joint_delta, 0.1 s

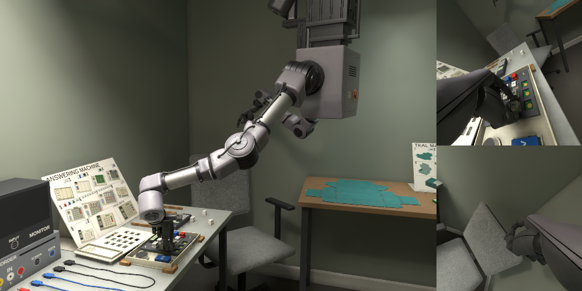R joints 34 28 98 28 -94 4, 592 -425 369, 0 0 -100, 100 0 0, 0, tips 33 78 94, 26 110 121, 5 40 64, -11 37 59, -27 36 54. L joints 14 45 47 93 -78 -101, 382 533 46, 5 -15 -99, -52 84 -16, 13, tips 15 -26 125, 22 -66 126, 5 -43 74, -11 -40 65, -27 -38 59. Torso joints 730. Base. Camera -374 1344 543, 55 -82 -14, -83 -56 -1

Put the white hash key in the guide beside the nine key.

Rt500500500i500500500m500500500r500500500l500500500 L475514544517506527500t500500500i500501500m500500500r500500500l500500500 B500500500
